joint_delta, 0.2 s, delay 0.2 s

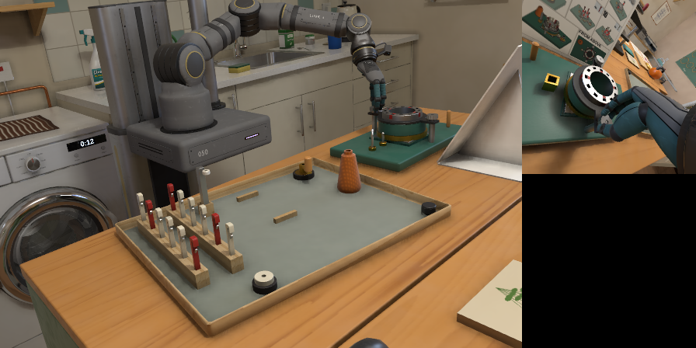R joints -103 68 -71 78 26 66 80, 373 382 958, 0 0 -100, 80 -60 0, 15, tips 11 27 104, 19 52 104, 4 57 106. Torso joints 589. Base. Camera 1102 -629 1264, -72 59 -36, 66 75 -9

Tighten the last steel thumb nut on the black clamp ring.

R600551504332527707693486t502508498i499496499m500495499 B500500500
